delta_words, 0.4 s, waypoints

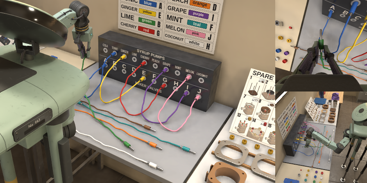R -227 712 1497, 5 97 22, 98 0 -22, 15. Base. Camera 923, 2 52 85, 100 -4 0

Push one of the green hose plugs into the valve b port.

R right 37 down 5 away 65 cw 16 tipright 2 close 15 B500500500
